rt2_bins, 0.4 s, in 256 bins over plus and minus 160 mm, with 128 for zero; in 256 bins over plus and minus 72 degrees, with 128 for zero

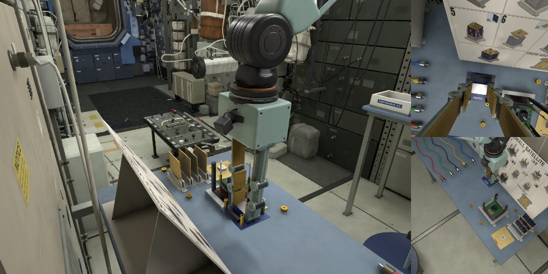R 949 -125 947, 2 0 -100, 0 -100 0, 39. Camera 1262 250 1327, -45 -79 -42, -87 50 -1

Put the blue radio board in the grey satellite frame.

0 97 74 167 128 128 128 214
